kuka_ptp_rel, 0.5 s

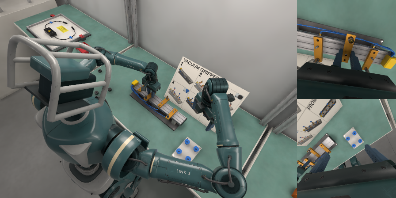R joints 118 72 -96 109 -74 107 -107, 386 -350 276, 0 0 -100, -55 -83 0, 110. L joints 90 11 -95 82 -89 84 -115, 473 -7 100, 0 -1 -100, 11 99 -1, 23. Torso joints 423. Base. Camera -68 -392 923, 48 36 -80, 60 -80 0

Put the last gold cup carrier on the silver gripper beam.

L: PTP_REL {A1 -1.17, A2 -0.11, A3 -0.77, A4 -0.35, A5 -0.97, A6 -1.15, A7 -0.13}
L: GRIP(0.0)
